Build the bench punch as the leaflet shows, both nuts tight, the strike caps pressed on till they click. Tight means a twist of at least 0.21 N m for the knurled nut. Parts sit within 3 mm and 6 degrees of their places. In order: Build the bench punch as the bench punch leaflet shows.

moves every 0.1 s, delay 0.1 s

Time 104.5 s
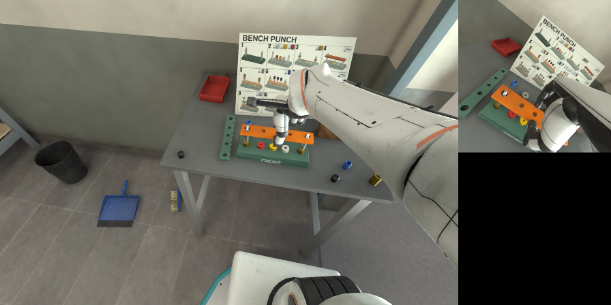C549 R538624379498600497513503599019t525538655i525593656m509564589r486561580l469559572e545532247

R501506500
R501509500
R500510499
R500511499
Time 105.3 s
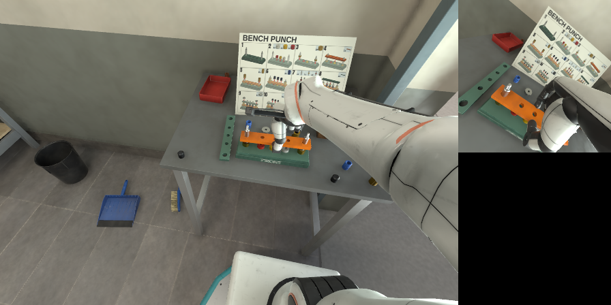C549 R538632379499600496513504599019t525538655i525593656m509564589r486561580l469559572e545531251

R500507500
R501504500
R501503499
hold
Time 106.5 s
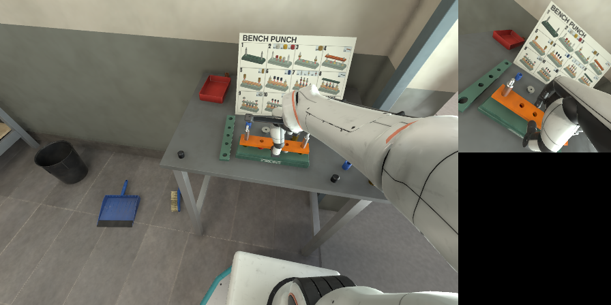C549 R538636379499600496513504599022t525536655i525595657m509564589r486561580l469559572e545531253

Rt498492506i498509504m500498506r500497504l501498504
Rt498494504m500497510r500496505l500498504
Rt498497502i498505502m500497510r500497510l501497508
Rm500500509l500499505
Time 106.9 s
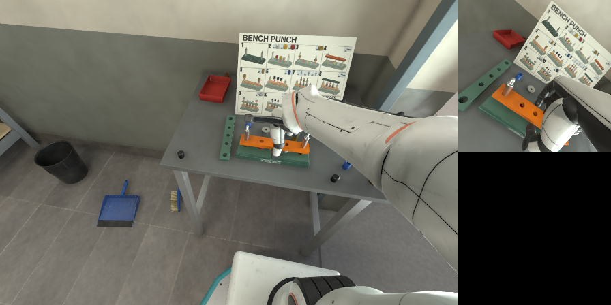C549 R538637379499600496513504599032t523529659i523603660m509562594r486558583l469558575e545531253

Rm500501507r500499505l500500505
Rr500500503l500500502
Rr500500503l500500502
Rr500500503l501500502
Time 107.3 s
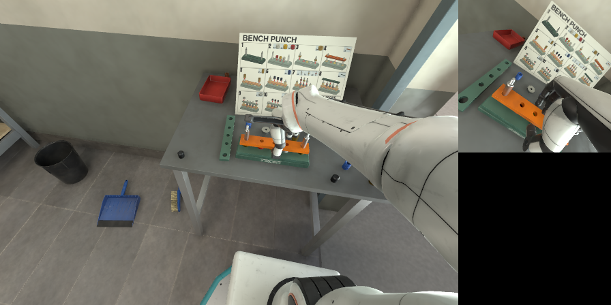C549 R538637379499600496513504599032t522530658i523603660m509562604r486557591l469557581e545531253

Rl501500502
hold
Rl500499501
R501494500l500499501
R501483500
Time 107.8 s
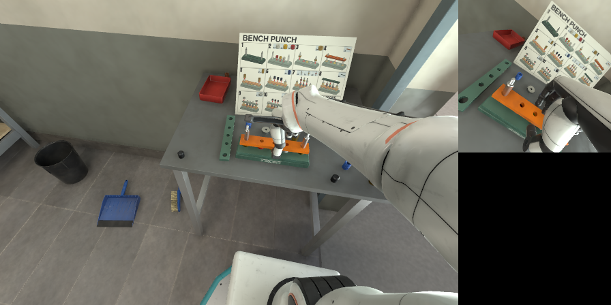C549 R538637379499600496513504599032t522530658i523603660m509562605r486557594l470556584e545531253

R501471500500499500500
R502461501500498500500m500500501
R503456504501495500500
R504454507502491500500
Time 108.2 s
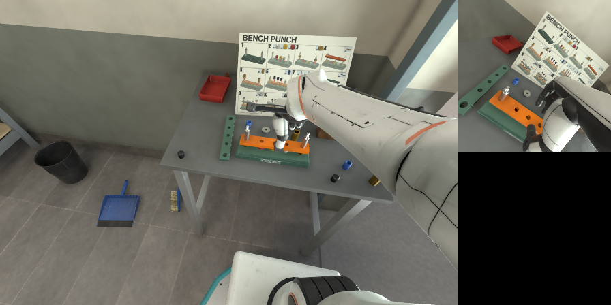C549 R539626379499600496512504599032t522530658i523603660m509562605r486557594l470555585e545531248

R504461507501490500500
R503472505501493500500
R502484503501496500500
hold
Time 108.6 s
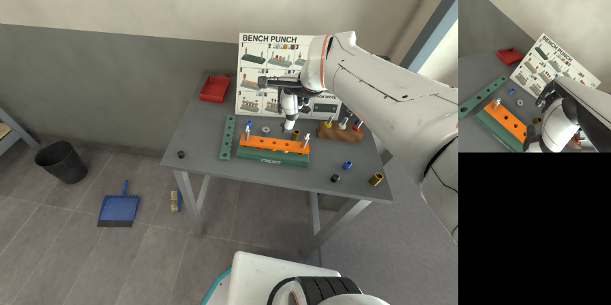C549 R540608382500600499499501600032t522530658i523603660m509562606r486557594l470555585e544532246

R501499500
hold
hold
Rt501499502i500502503m499499501
Rt501493509i501512512m499501516
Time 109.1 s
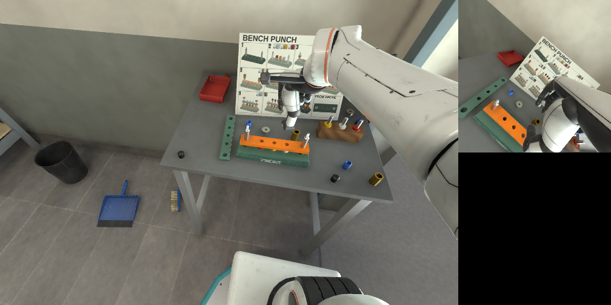C549 R540608382500600499498501600032t522530658i522603660m509562606r486557594l470555585e544532246

Rt501476518i504528518m498514545
Rt500465516i505537513m499555565
Rt499464507i507530504m501582552
Rt500479500i505514500m502560526
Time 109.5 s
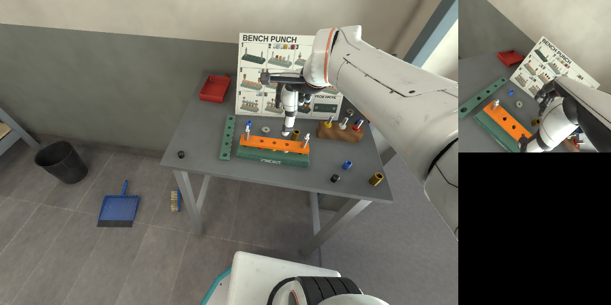C549 R540608382500600499498501600095t523500677i527639678m507593666r486557594l470555585e544532246

Rt499491498i506505499m502533502
Rt499497499m501514500
hold
Ri501501500
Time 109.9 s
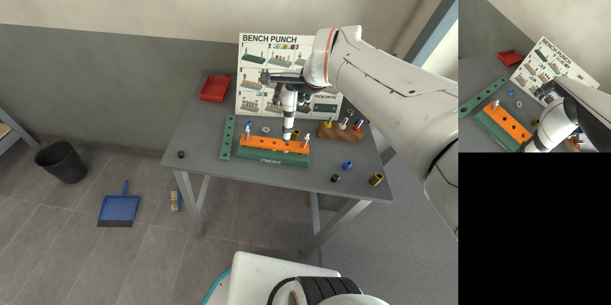C549 R540608382500600499498501600137t522485675i533648677m509647678r486557594l470555585e544532246

hold
hold
hold
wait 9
R504500501500497500500t500507502i500498501m500498500
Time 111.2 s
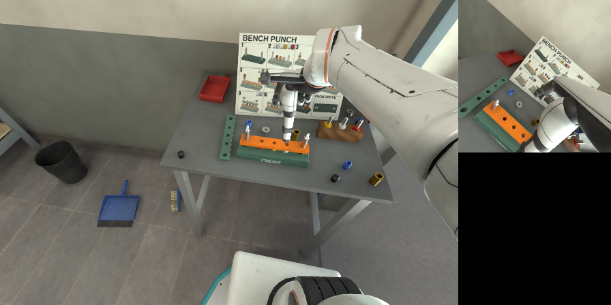C549 R540608382500600499498501600137t521485675i534649677m509649678r486557594l470555585e544532246

R507500503500493500500t500513502i500493501m500493500
R510501506500489500500t500517501i500488501m500488500
R512502507500487500500i500491500m500489500
R513502508500486500500t500509499m500489499
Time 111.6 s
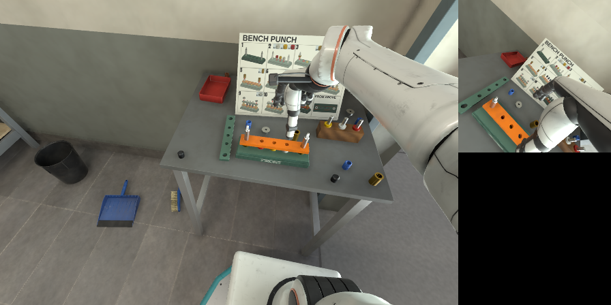C549 R542608384500600499488501599123t522497677i534640680m509642678r486557594l470555585e543531249

R513501508500486500500t500511500i500494499m500489500
R513501508500485501500t500514500i500490499m500488500
R513501507500485501500t500515500i500490499m500488500
R513501507500486500500t500511500i500489500m500488500
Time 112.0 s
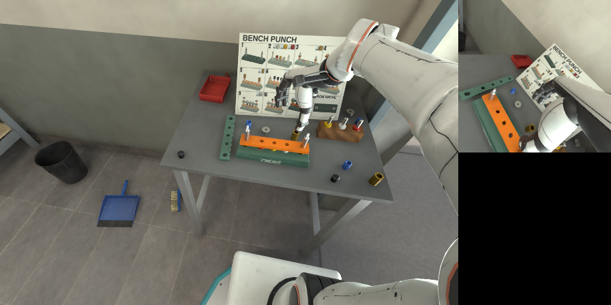C549 R548609388500600499466501594096t522511677i533629678m509628678r486557594l470555585e543531257

R513502507500486500500t500509500i500487500m500488500
R513502507500486500500t500508500i500487500m500488500
R513502507500486500500t500508500i500488500m500488500
R513501507500486501500t500508500i500488500m500488500
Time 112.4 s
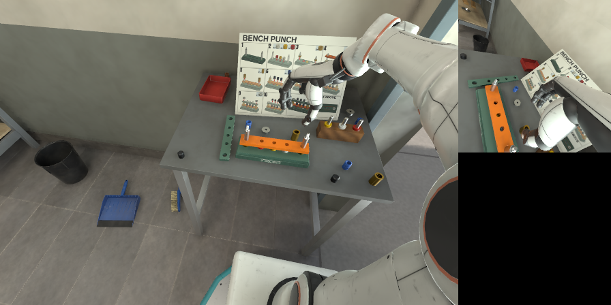C549 R553610392501600499444501583064t522526677i533612678m509610678r486557594l470555585e546531269

R513502507500486501500t500508500i500488500m500488500
R511504507500486500500t500508500i500488500m500495500
R510507506500487500500t500502500i500496500m500495500
R509517505500490500500t500502500i500496500m500497500
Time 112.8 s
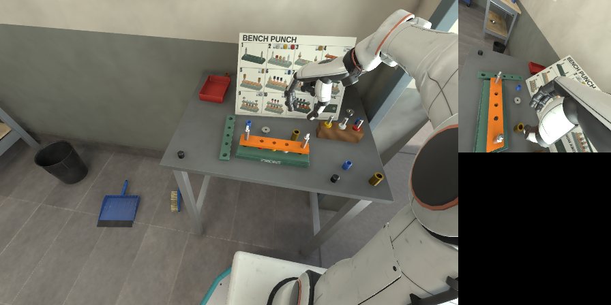C549 R558611395500600500429501570043t522534677i534599678m509598678r486557594l470555585e550532277

R507529503499494500500t500501500i500499500
R504539501t501513497i499493499m500494498r500501497l500501497
R501543499t500501500i501500500m500499500r500501500l501500500
R500539498501500500500t500509498i500496499m500496498r500500498l500500499
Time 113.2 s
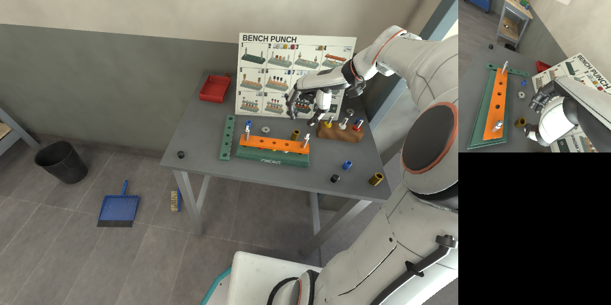C550 R561625397500600498422501562030t522542675i533593677m509593677r486557592l470556583e554535287

R500531499t499495502i501502501m500503501r500500502l500499502
R500521499l500500501
R500513499
R500506499t500498500i500501500
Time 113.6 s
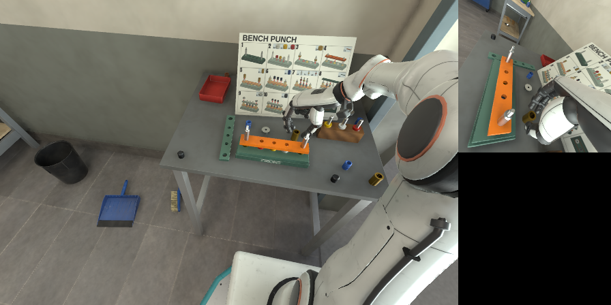C550 R561637397500600499422501562033t521540677i534594678m509595678r486557593l470555584e555536289

hold
hold
hold
hold
hold
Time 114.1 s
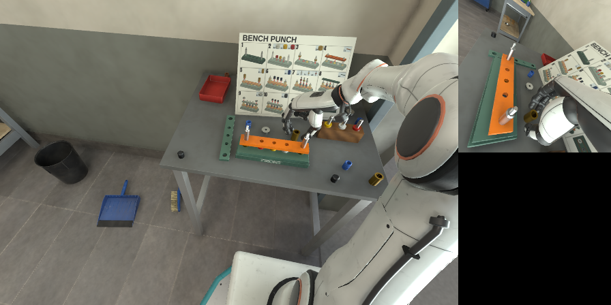C550 R561639397500600499422501562036t521538677i534595678m509595678r486557594l470555585e555536290

R499499499t500503500i500497500m500497500
Rt500505500i500494500m500495500
R499499499t500505500m500495500
Rt500504500i500494500m500495500
Rt500504500i500494500m500495500
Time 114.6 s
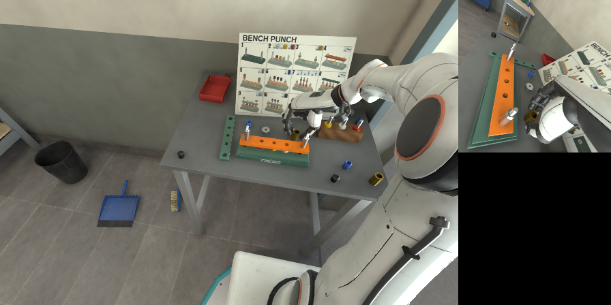C550 R560638397500600499422501562025t521543677i534589678m509590678r486557594l470555585e555536290

Rt500504500i500494500m500495500
Rt500504500i500494500m500495500
Rt500499500i500497500m500499500
Rt500504499i499497499m500498499r500500499l500500499
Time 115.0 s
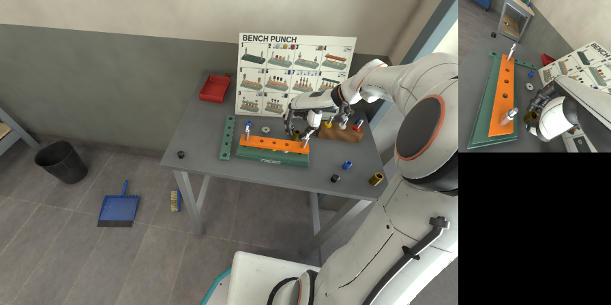C550 R560638397500600499422501562018t521545677i534584679m509586678r486557594l470555585e555536290

Rt501510497i498496498m500497498r500500496l500500496
Rt501512497m499496498l501501496
Rt501509498m500497499r500500496l501501496
Rr500500496l501501496
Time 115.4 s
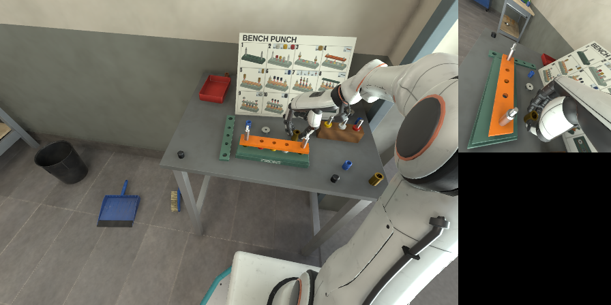C550 R560639396500600499422501562016t521547676i533583678m509585678r486557590l470556581e555536290

Rt501507498r500500496
R500497500r500501496l500501497
R500487499m499496498r500501496l500501497
R500475499t501508498r499501496l500501497
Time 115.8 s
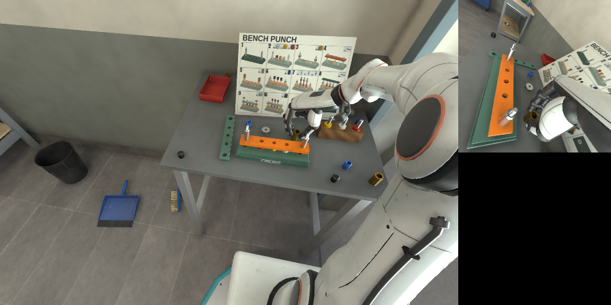C550 R560637397500600499422501562017t521547676i533584678m509585678r486558585l470558576e554535289

R499461499t501509497i499495498r499501496l500501497
R497452499t501510497l500501497
R492449497500502500500t501511497i499494498m500496498r500502498l500501498
R485451496499505500500r500502498
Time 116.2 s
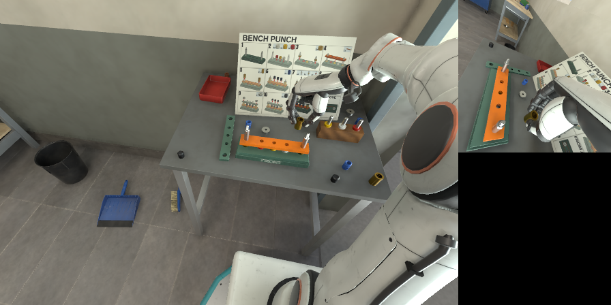C550 R559618396500600500423500563016t521547676i533584678m508585677r486559581l469559573e552533283

R475459493499507500500
R466468490500508500500r499502499
R458481487500509500500
R454492485500509500500
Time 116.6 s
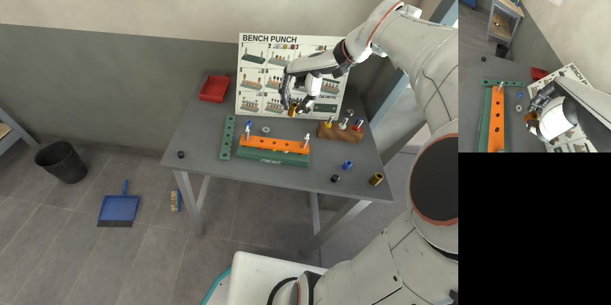C550 R547605393501600499430501571016t521548676i533584678m508585677r486561580l469559572e548531274

R452496485500509500500
R451496485501509501500
R451496485501510501500
R454498485500509501500
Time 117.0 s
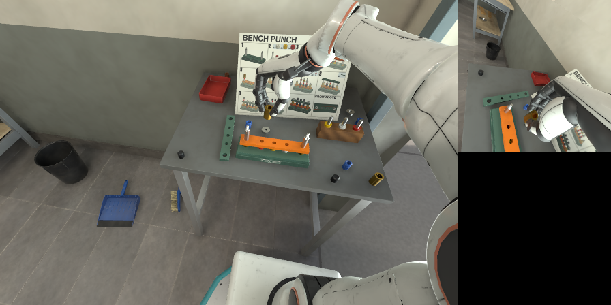C549 R526603387501600499441501580016t521548676i533584678m508585677r485561580l469559572e544530261

R467508489500506501500
R482519494501503501500
R493520497500502501500
R499514498
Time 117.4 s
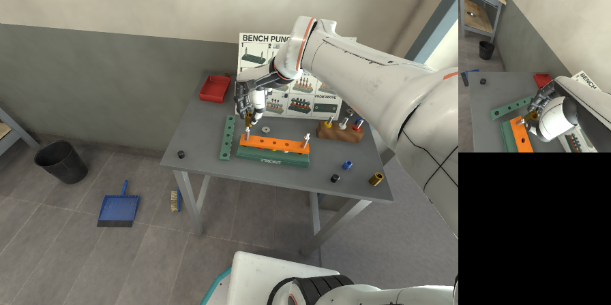C549 R514609383501600499448501585016t521548676i534584678m508585677r485561580l469559572e545531254

R501506499
R501501500
hold
hold
hold
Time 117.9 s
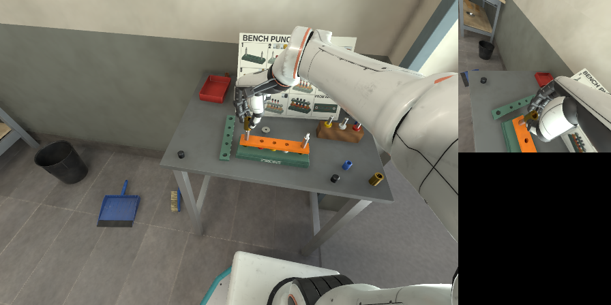C549 R514611383500600499448501586016t521548676i533584678m508585677r485561580l469559572e545531255

R501500499501500501500
R500501499501500502500
R500502498501500502500
R501502499
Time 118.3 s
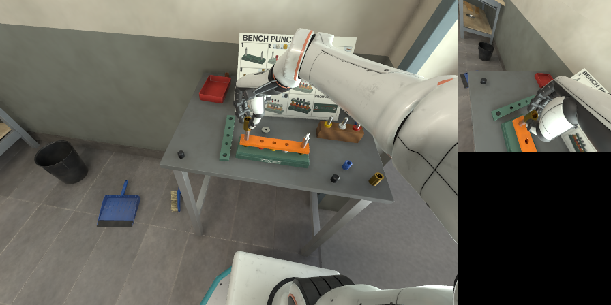C549 R513612383499600500448500585016t521548676i533584678m508585677r485561580l469559572e545531254

R501502499
R501503500
R501503500
R500503499
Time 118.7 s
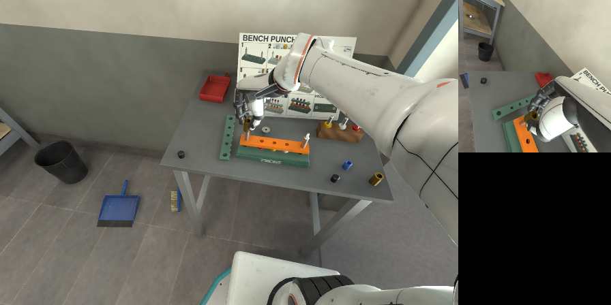C549 R514613383498600500448499585016t521548676i533584678m508585677r485561580l469559572e545531254

R500502499
hold
hold
R501502499
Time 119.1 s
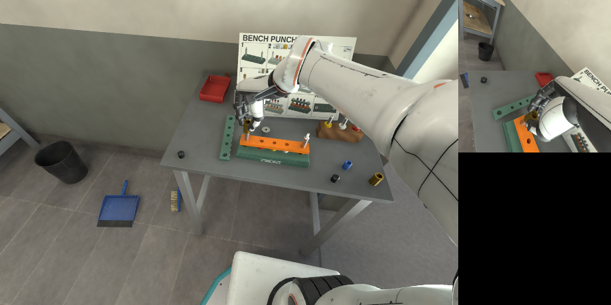C549 R513614383498600500448499585016t521548676i533584678m508585677r485561580l469559572e545531255

R501506499
R501510499
R501513499
R501515499
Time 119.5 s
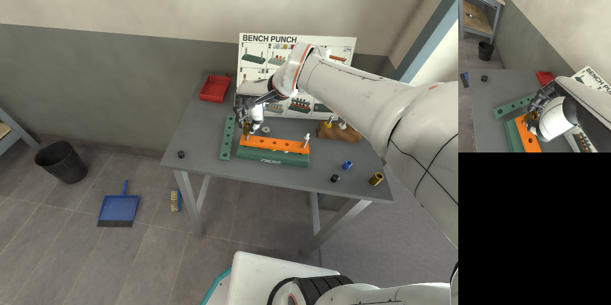C549 R514618382498600500448499585016t521548676i533584678m508585677r485561580l469559572e545531255

R500514499
R500510499
R500506499
R501503499
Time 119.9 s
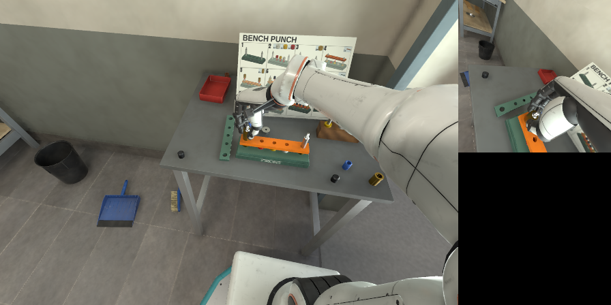C549 R514623382498600500448499585016t521548676i533584678m508585677r485561580l469559572e544531257

hold
hold
hold
Rt500505499i500497499m500498500
Rt500499500i500499500m500499500
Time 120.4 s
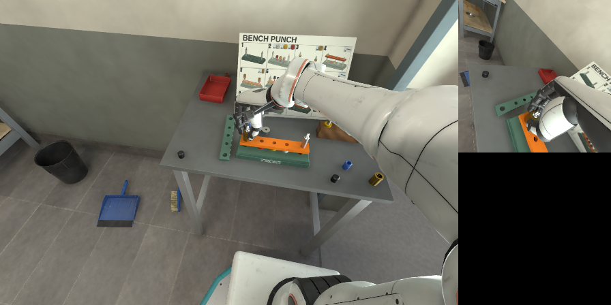C549 R514624382498600500448499585016t521548676i534584678m508585677r485561580l469559572e544531257

Ri500501500m500501500
Rt500499500i500502500m500502500
Rt500498500i500503500m500503500
Rt500497500i500503500m500503500
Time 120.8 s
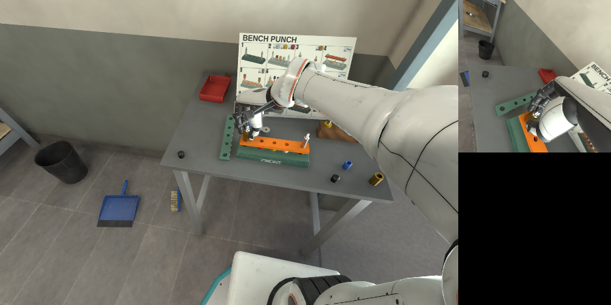C549 R514624382498600500448499585019t520546676i534585678m508587678r485561580l469559572e544531257

Rt501492500i499510500m500508500r500497504l501498504
Ri500509500r500498504l500498504
Rr500497509l501497508
Rr500499506
